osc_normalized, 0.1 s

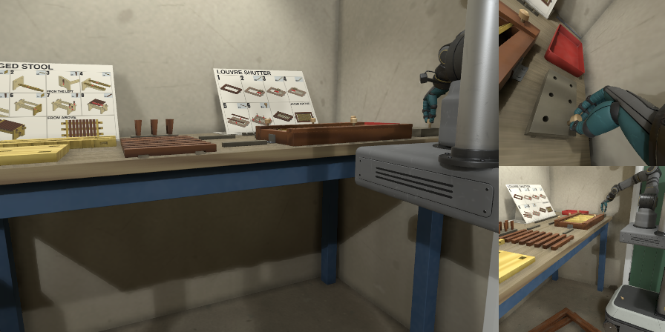R 460 -295 854, 1 -1 -100, 91 -42 1, 11, tips 12 28 105, 18 52 106, 3 51 106. Base. Camera -389 582 893, 94 -29 -17, -30 -95 -2

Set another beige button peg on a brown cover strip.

[0.000, 0.000, 0.000, 0.000, 0.000, 0.000, 1.00, -0.002, -0.044, 0.010, 0.002, 0.012, 0.005, 0.000, 0.000, 0.000, 0.000, 0.000, 0.000]
